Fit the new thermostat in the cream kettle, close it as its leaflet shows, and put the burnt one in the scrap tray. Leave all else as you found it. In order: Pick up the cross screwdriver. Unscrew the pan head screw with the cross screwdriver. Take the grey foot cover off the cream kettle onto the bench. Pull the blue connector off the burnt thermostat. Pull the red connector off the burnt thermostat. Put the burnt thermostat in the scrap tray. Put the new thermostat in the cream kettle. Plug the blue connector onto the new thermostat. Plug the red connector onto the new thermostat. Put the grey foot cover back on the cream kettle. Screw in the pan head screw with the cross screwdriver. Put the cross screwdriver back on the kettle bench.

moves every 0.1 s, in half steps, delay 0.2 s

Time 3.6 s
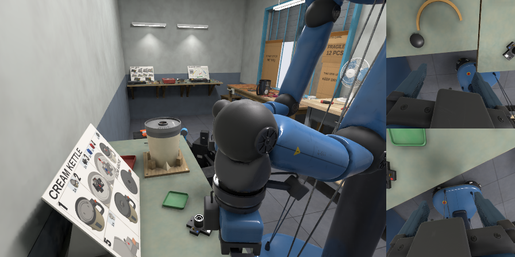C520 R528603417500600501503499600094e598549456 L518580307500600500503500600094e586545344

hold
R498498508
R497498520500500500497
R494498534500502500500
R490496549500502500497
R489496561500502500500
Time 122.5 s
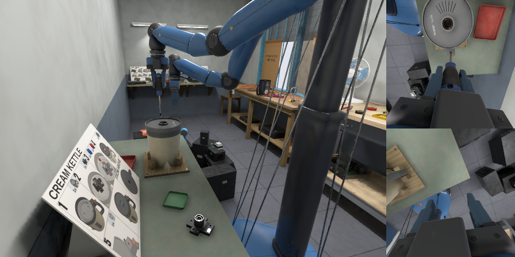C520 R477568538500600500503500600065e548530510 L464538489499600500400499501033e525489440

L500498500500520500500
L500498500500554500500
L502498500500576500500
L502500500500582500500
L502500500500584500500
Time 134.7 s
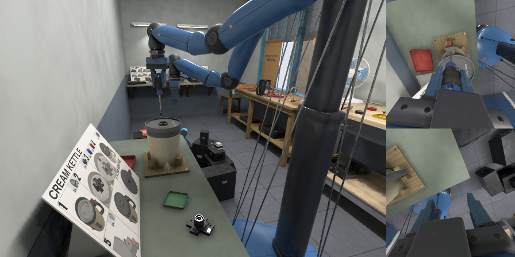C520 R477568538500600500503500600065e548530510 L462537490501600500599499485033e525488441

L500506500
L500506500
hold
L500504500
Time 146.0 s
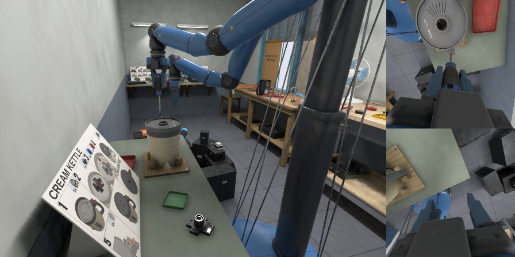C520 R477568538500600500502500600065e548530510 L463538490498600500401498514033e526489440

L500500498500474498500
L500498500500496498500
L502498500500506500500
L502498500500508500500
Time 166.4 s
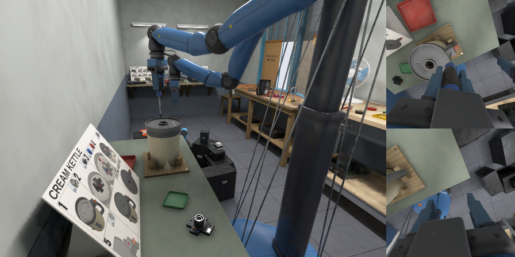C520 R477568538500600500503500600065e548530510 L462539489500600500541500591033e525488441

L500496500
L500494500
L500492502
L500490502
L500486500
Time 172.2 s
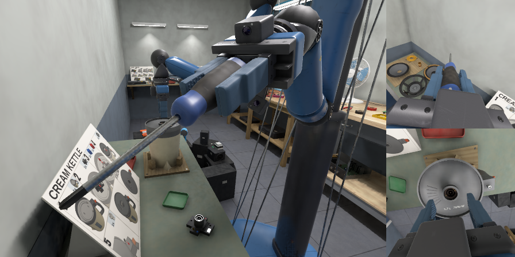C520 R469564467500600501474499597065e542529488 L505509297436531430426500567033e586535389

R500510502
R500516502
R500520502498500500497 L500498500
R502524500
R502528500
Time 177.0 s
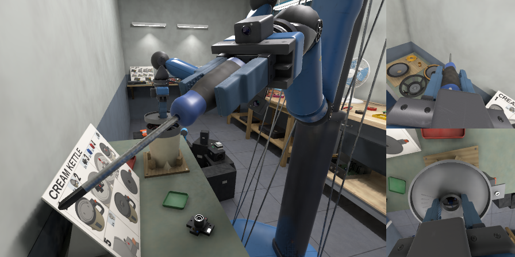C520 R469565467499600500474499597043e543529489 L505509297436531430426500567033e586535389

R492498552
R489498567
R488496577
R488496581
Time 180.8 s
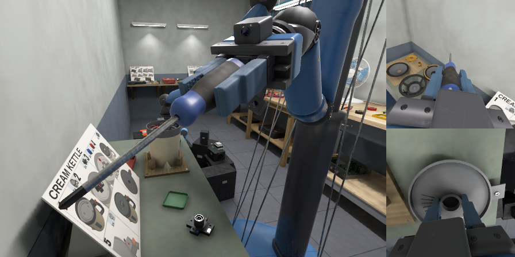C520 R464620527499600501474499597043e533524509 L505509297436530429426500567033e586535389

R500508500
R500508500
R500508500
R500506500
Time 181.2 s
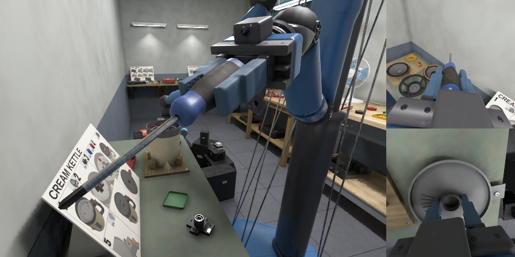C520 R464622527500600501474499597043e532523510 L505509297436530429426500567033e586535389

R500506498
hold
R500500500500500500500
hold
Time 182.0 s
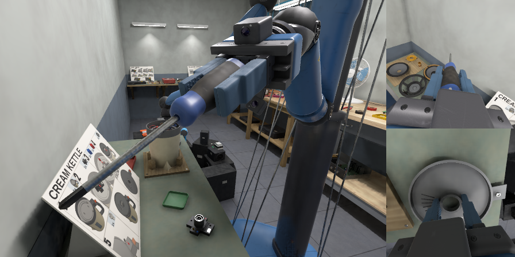C520 R464623527499600502474498597043e531523510 L505509297436530429426500567033e586535389

hold
hold
R502500500498500500517
hold
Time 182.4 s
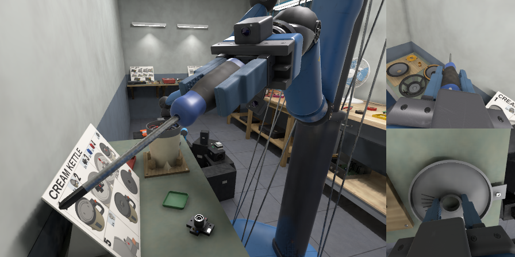C520 R464623527499600502474498597043e531523510 L505509297436530429426500567033e586535389

hold
hold
hold
hold
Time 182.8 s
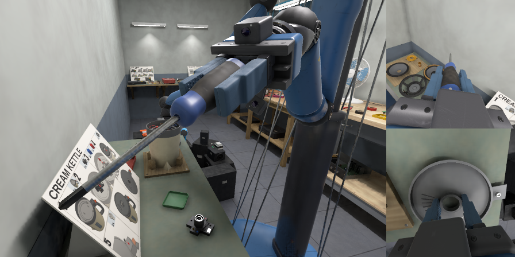C520 R464623527499600501474499597051e531523510 L505509297436530429426500567033e586535389

hold
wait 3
R500496500
R500488500
R500480500
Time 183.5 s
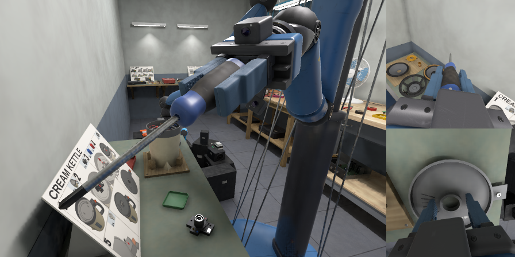C520 R464623527499600501474499597060e531523510 L505509297436530429426500567033e586535389

R500470500
R500470500
R500484500
hold
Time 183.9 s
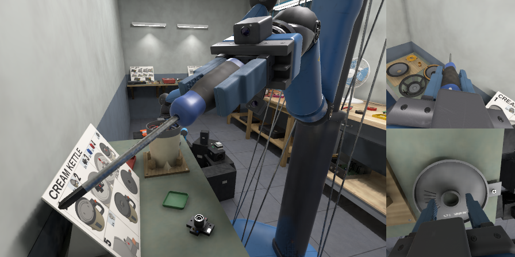C520 R464618527499600501474499597060e534525509 L505509297436530429426500567033e586535389

hold
hold
R500486502
R500470502
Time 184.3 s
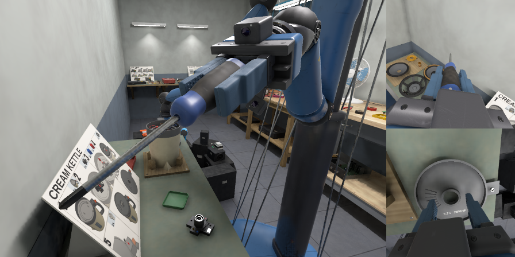C520 R464617527499600501474499597060e535525509 L505509297436530429426500567033e586535389

R502454500
R500438498500500500496
R498424494
R496414494500500498495
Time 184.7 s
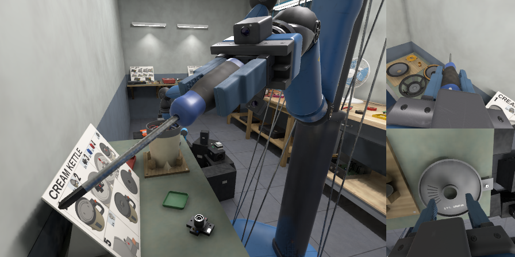C520 R464609527499600501474499597060e538527508 L505509297436530429425500567033e586535389

R498408494
R498406494
R498406494
R499408488500500500495
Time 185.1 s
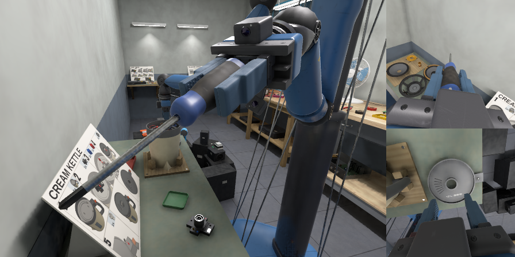C520 R464590526499600501474499597055e541528507 L505509297436530429425500567033e586535389

R507418468
R514434447
R519460427
R524484413500500498496
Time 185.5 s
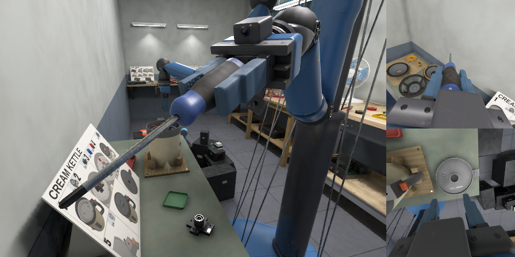C520 R464571521499600501475499597050e541528506 L505509297436530429425500567033e586535389

R526498409
R524502407
R522502409498500500500
R524500411498500500496
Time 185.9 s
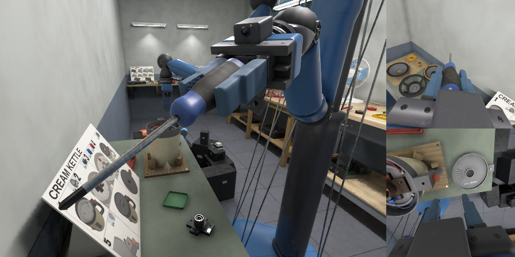C520 R469568502500600502475498597046e546530500 L505509297436530429425500567033e586535389

R524498411
R524498411
R522496421
R517496437498500500497
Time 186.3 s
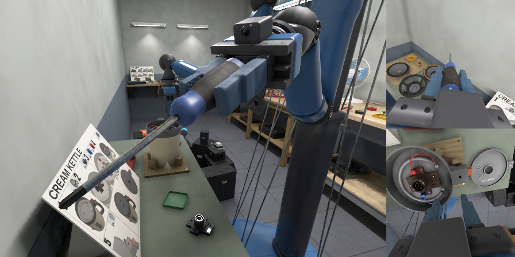C520 R475568482499600501475499597042e550532495 L505509297436530429425500567033e586535389

R512498453
R509500468
R503500482
hold
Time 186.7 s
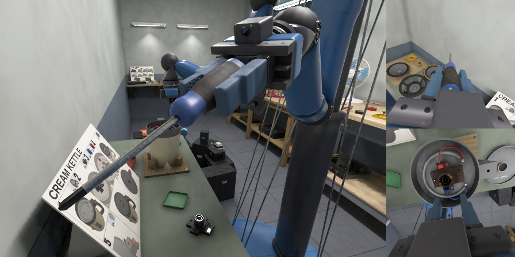C520 R478567469499600501475499597039e552532491 L505509297436530429426500567033e586535389

R500500500
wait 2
R500502500
R498506500500500500495
R498510502
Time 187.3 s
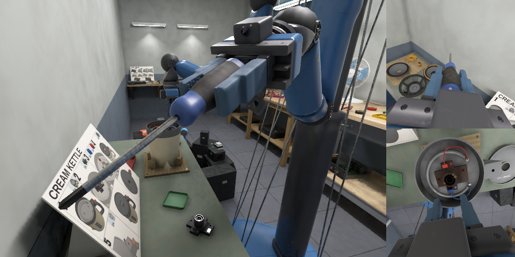C520 R478567468499600500475499597039e552532491 L505509297436530429426500567033e586535389

R498512502500500500490
R498518500
R496520500500498500496
R498520500
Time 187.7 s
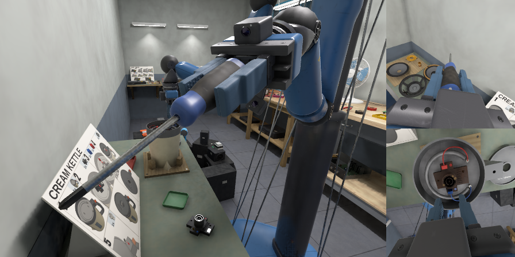C520 R478569468499600500475499597029e552532491 L505509297436530429426500567033e586535389

R498520500
R498522500
R500522502
R500520502
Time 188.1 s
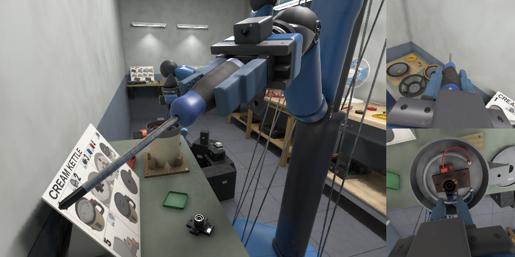C520 R477574468500600501474499597025e552532491 L505509297436530429426500567033e586535389

R500516500
R500512500
R502508500
hold
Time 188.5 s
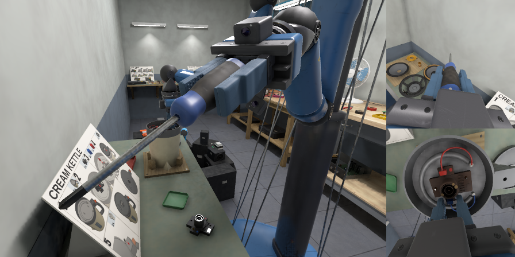C520 R477579468499600500474499597025e553532491 L505509297436530429426500567033e586535389

hold
hold
R500500500500500500475
hold
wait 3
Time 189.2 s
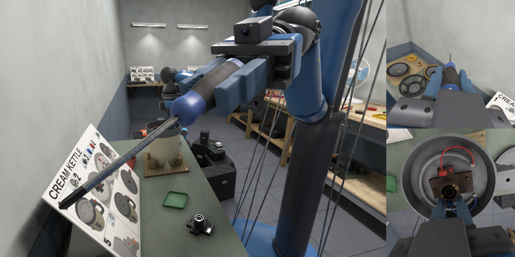C520 R477580468500600501474499597025e553532491 L505509297436530429426500567033e586535389

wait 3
R500498500
R500496500
R500494500
R502492500
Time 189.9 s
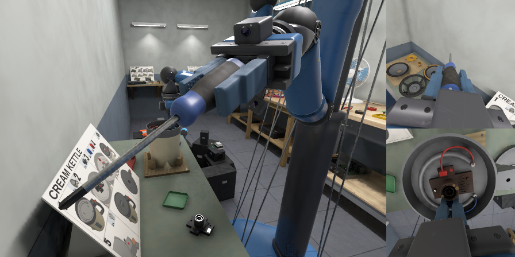C520 R477580468500600501474499597011e553532491 L505509297436530429426500567033e586535389

R502492500
R502492502
R500492502
R500492500
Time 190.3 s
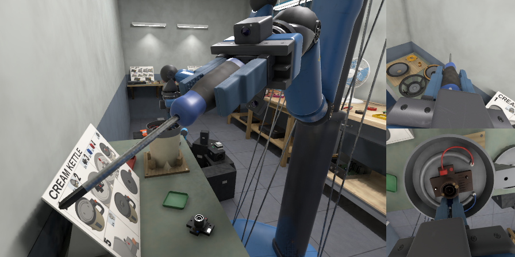C520 R477578468499600500474499597011e553532491 L505509297436530429426500567033e586535389

R500492500
R500494500
hold
hold
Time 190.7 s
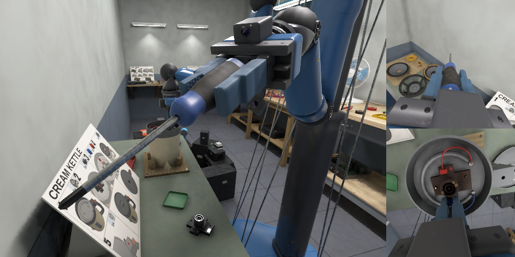C520 R477577468499600501474499597011e553532491 L505509297436530429426500567033e586535389

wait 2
R504498502
R506498504
R506500504
R508500504
R510500504
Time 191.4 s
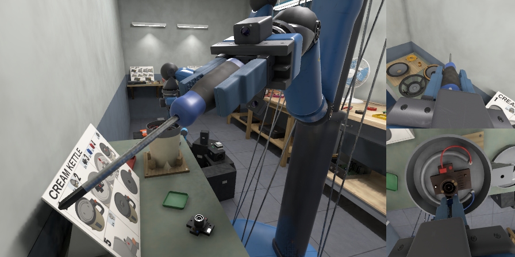C520 R478576468499600500474499597011e553532492 L505509297436530429426500567033e586535389

R510502506
R510502506
R508504504
R506508502
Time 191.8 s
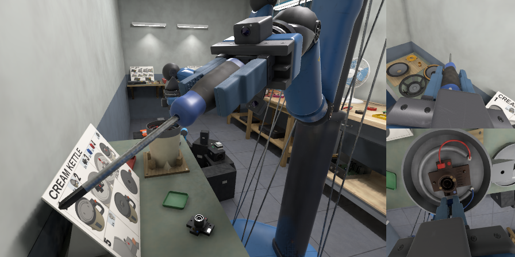C520 R480577469499600501474499597011e555533492 L505509297436530429426500567033e586535389

R502510502
R500510502
R500510502
R500510500
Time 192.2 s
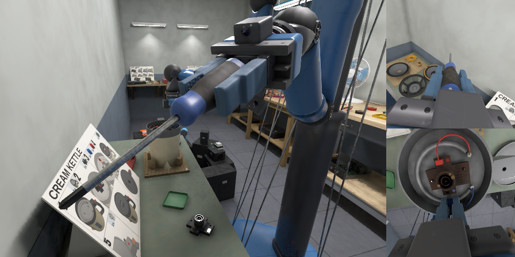C520 R481578470500600501474499597011e557533493 L505509297436530429426500567033e586535389

R502510500
R502510500
R500500500
hold
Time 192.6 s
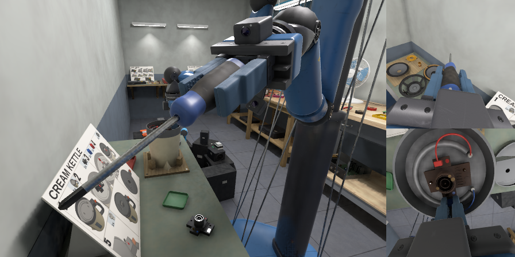C520 R481580470499600501474499597011e557533493 L505509297436530429426500567033e586535389

R500500500
hold
hold
hold
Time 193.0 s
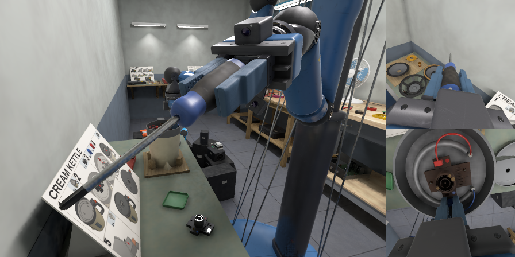C520 R481580470500600501474499597011e557533493 L505510297436530429426500567033e586535389

R500500502500500500514
R500500502500500500505
hold
hold
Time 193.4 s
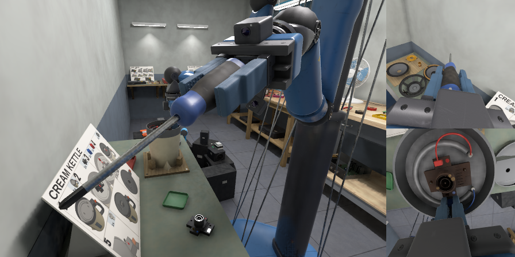C520 R481580470499600501474499596011e557533493 L505509297436530429426500567033e586535389

R500500500
hold
hold
hold
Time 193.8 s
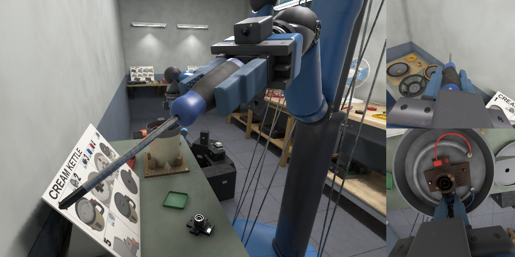C520 R481580470499600501474499597016e557533493 L505509297436530429426500567033e586535389

R500500500500500500504
R500498500
R500496498
R502490498
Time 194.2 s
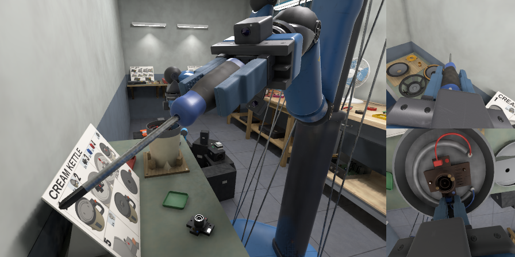C520 R481580470499600501474499597016e557533493 L505509297436530429426500567033e586535389

R502482500500500500506
R502476500
R500474500
R500478500
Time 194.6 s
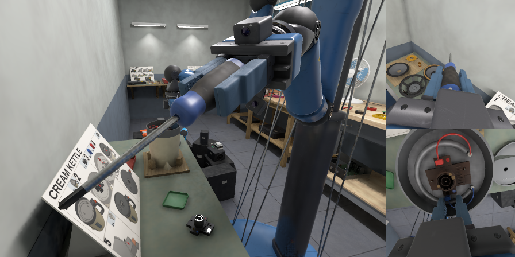C520 R481578470499600501474499597022e557533493 L505509297436530429426500567033e586535389

R500484500
hold
R500496500500500500503
hold
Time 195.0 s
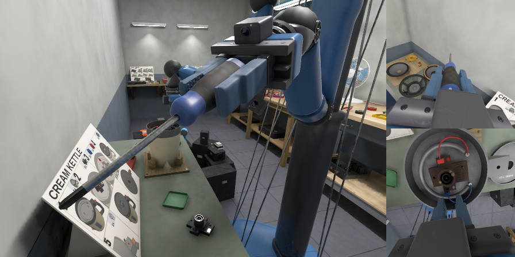C520 R481573470499600501474499597022e556533492 L505509297436530429426500567033e586535389

hold
hold
hold
R494500500
